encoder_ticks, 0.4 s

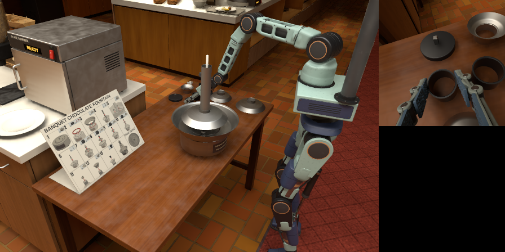R joints 29 81 4 80 -15 -25 1, 683 -272 33, 68 -18 -71, -26 -97 0, 52. Torso joints 450. Base. Camera 151 1313 923, 27 -80 -54, -95 -33 1
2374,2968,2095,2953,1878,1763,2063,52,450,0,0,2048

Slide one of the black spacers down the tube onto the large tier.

2375,2949,2095,2972,1878,1763,2063,38,450,0,0,2048
